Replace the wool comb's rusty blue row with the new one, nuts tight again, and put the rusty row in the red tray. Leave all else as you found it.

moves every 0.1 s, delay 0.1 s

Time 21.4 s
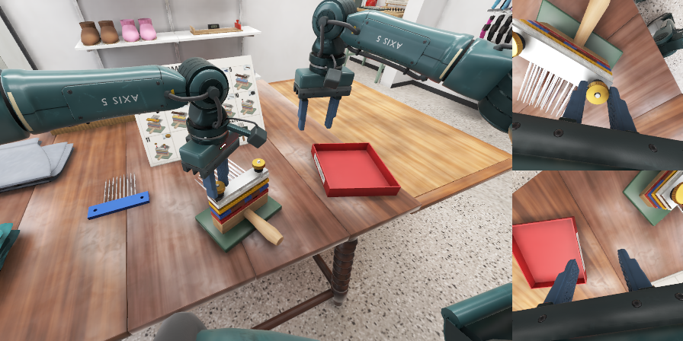C542 R534571369501600500401501487056e586529317 L478587331500600500463500407029e418525289

L500500499500442500500
L500500499500443500500
L500500499500442500500
L500500499500442500500e502490498
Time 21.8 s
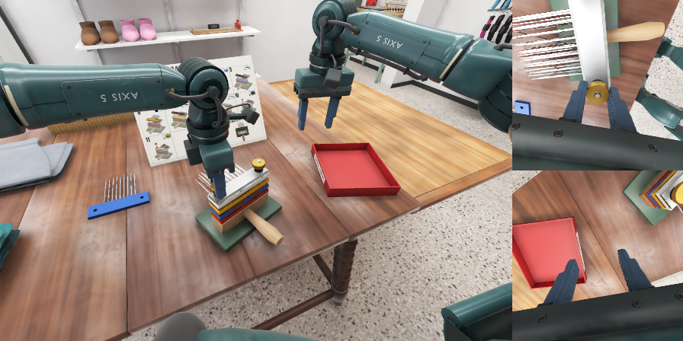C542 R534571369501600500401501487056e586529317 L480587331500600500558500419029e419522288

L500500499500442500500
L500500499500442500500
L500500499500442500500
L500500498500443500500
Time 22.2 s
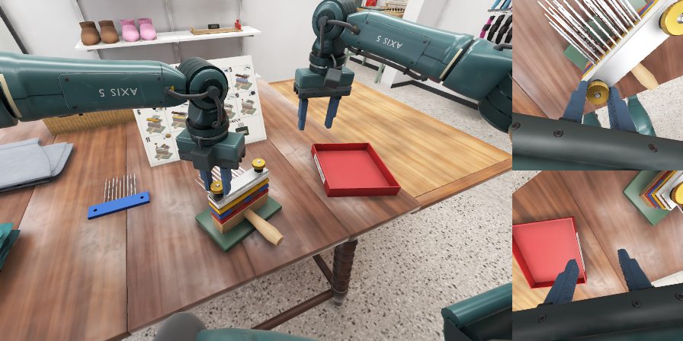C542 R534571369501600500401501487056e586529317 L480587332500600501600500495029e420518287

L500500498500442500500e505487497
L500500498500441500500
L500500498500442500500
L500500498499442500500
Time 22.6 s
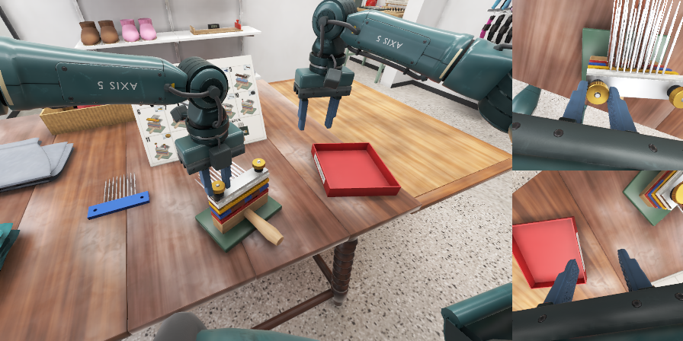C542 R534571369501600500401501487056e586529317 L480587333499600501568500574029e422513286

L500500498499441500500
L500500499500442500500
L500500499500450500515
L500500499500490500510
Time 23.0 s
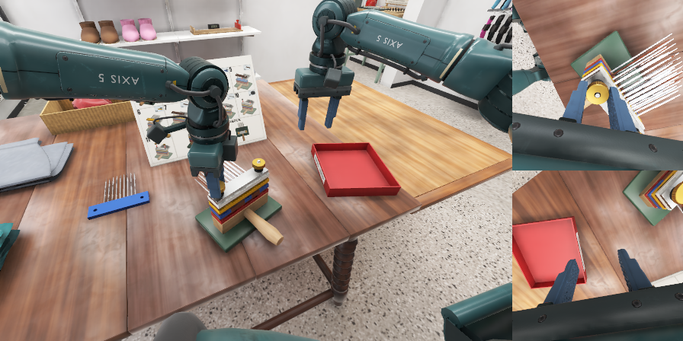C542 R534571369501600500401501487056e586529317 L479587333499600500487500599029e425508285

L500500500500535500500
L500500500500555500500
L500500500500558500500
L500500500500558500500e495509502
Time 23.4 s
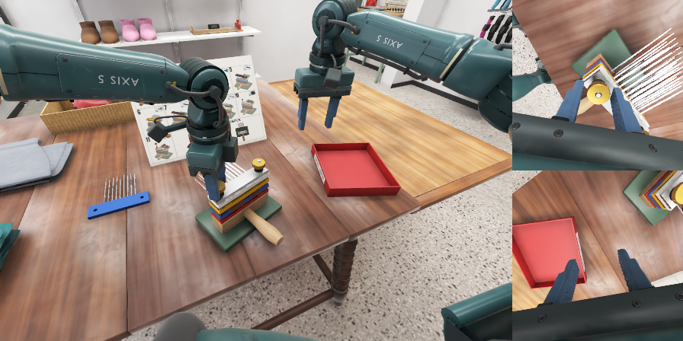C542 R534571369501600500401501487056e586529317 L480587333499600500525500597039e423511286

L500500501500558500500
L500500500500559500500
L500500500500559500500
L500500500500558500500
